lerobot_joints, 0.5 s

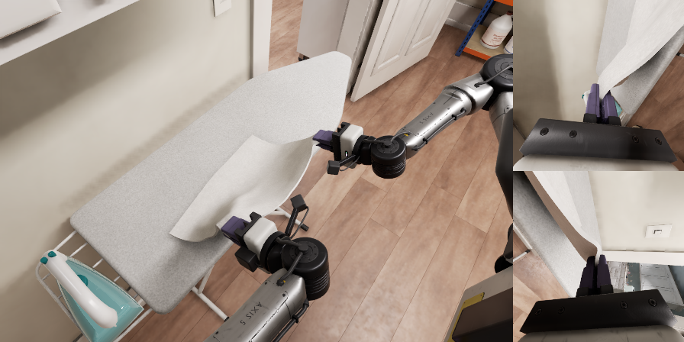R joints 110 59 -116 136 16 -72 9, 524 -240 1032, 95 0 -32, 32 0 95, 3. L joints 106 35 -100 132 33 -90 10, 517 101 1071, 92 -1 -39, -39 1 -92, 3. Torso joints 245. Base. Camera 319 291 1640, 35 -46 -81, -78 -63 2
{"right_j1.pos": 109.9, "right_j2.pos": 58.6, "right_j3.pos": -116.4, "right_j4.pos": 136.5, "right_j5.pos": 15.8, "right_j6.pos": -72.0, "right_j7.pos": 8.9, "right_grip.pos": 3, "left_j1.pos": 105.8, "left_j2.pos": 35.3, "left_j3.pos": -100.1, "left_j4.pos": 131.7, "left_j5.pos": 32.6, "left_j6.pos": -90.1, "left_j7.pos": 9.8, "left_grip.pos": 3, "t1.pos": 244.8, "forward.pos": 0.0, "left.pos": 0.0, "turn_left.pos": 0.0}

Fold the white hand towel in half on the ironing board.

{"right_j1.pos": 125.8, "right_j2.pos": 59.0, "right_j3.pos": -108.6, "right_j4.pos": 133.4, "right_j5.pos": 52.1, "right_j6.pos": -71.7, "right_j7.pos": -7.0, "right_grip.pos": 0, "left_j1.pos": 114.5, "left_j2.pos": 35.5, "left_j3.pos": -90.8, "left_j4.pos": 125.1, "left_j5.pos": 57.8, "left_j6.pos": -89.2, "left_j7.pos": -0.2, "left_grip.pos": 0, "t1.pos": 244.4, "forward.pos": 0.0, "left.pos": -0.1, "turn_left.pos": 0.0}
